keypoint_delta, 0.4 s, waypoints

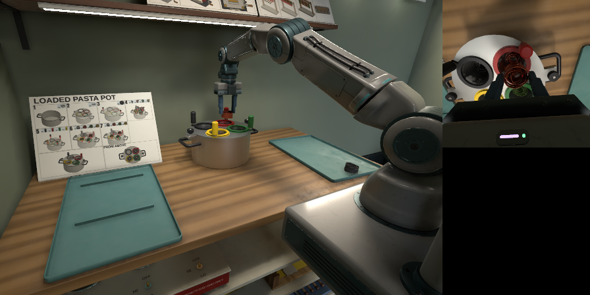R 32 236 999, 0 100 0, 90 0 43, 49. Base. Camera 1308, 1 38 93, 100 -2 0

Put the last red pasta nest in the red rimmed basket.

R489517503508501504490501496 B500500500
